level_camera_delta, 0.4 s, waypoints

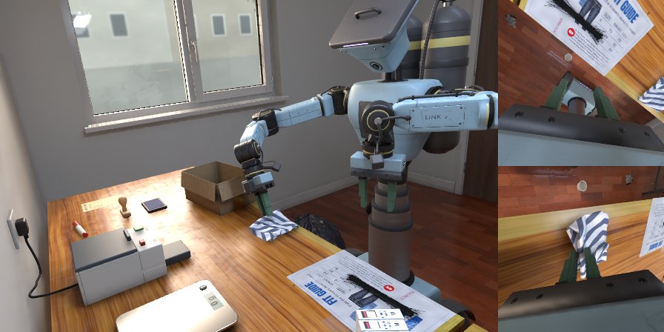R 17 465 979, 22 90 -37, 56 -43 -71, 15. L 277 348 734, 1 100 0, -83 1 56, 50. Camera 510, -3 30 96, 100 9 0

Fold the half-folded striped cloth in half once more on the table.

R514482495512456523497 L500500500
